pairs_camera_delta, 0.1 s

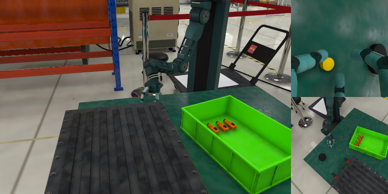R -4 40 1350, -41 90 -15, -91 -41 6, 46, tips 0 -31 152, 26 15 153, -28 16 153. Camera 1184, -1 -89 -46

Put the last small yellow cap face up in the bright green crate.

position x=-5 y=+17 z=+10 rotation rx=+0.0 ry=+0.0 rz=+0.2 grip=+1 thumb thumb_x=+0 thumb_y=+0 thumb_z=+0 index index_x=+0 index_y=+0 index_z=+0 middle middle_x=+0 middle_y=+0 middle_z=+0
